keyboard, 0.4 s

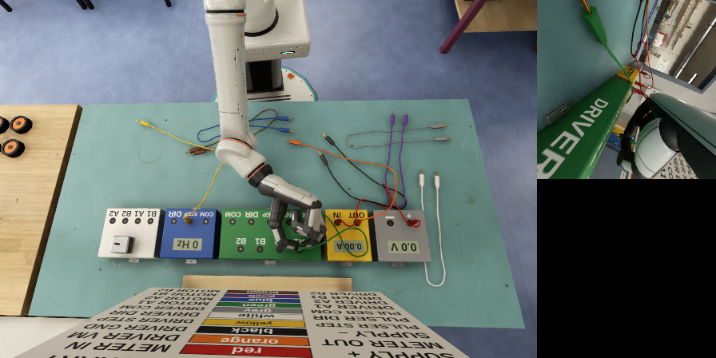R 45 687 47, 6 28 -96, 100 1 7, 0, tips 25 55 155, 26 79 157, 10 64 89, -15 61 80, -31 60 72. Base. Camera 774, -4 95 32, 100 5 0

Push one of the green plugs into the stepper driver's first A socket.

> f4
